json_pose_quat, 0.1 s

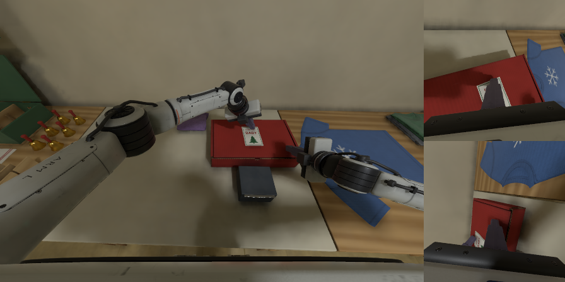R 484 -310 101, 77 -1 -64, -64 1 -77, 0. L 616 -186 98, 29 -49 -82, -22 -87 44, 0. Base. Head 0 50. Camera 146 0 549, 64 0 -76, 0 -100 0
{"right": {"position": [0.484, -0.310, 0.101], "rotation": [0.297, -0.637, 0.645, -0.300], "gripper": 0.000}, "left": {"position": [0.616, -0.186, 0.098], "rotation": [0.245, 0.951, -0.073, 0.173], "gripper": 0.000}, "base": [0.000, 0.000, 0.000], "head": [-0.001, 0.872]}

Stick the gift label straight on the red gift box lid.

{"right": {"position": [0.485, -0.311, 0.099], "rotation": [0.296, -0.637, 0.645, -0.300]}, "left": {"position": [0.616, -0.185, 0.094], "rotation": [0.242, 0.952, -0.073, 0.171]}, "head": [-0.002, 0.870]}
